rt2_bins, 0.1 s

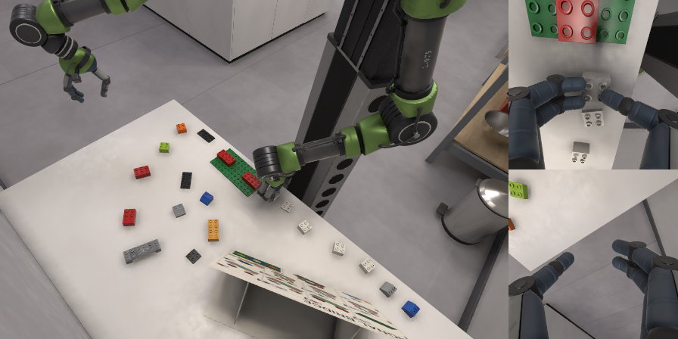R 646 -227 963, -1 0 -100, 100 1 -1, 46, tips 0 -33 146, 12 31 146, -12 31 146. L 161 153 778, 0 0 -100, -90 -43 0, 15, tips 0 16 128, 12 -16 130, -12 -16 130. Base. Camera 488 618 1629, -28 -54 -80, -94 33 11

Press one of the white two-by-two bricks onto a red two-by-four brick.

0 128 128 128 128 128 128 161 128 128 128 128 128 128 128 128 128 133 121 138 128 127 128 255 128 128 128 128 128 128 128 128 128 128 128 128
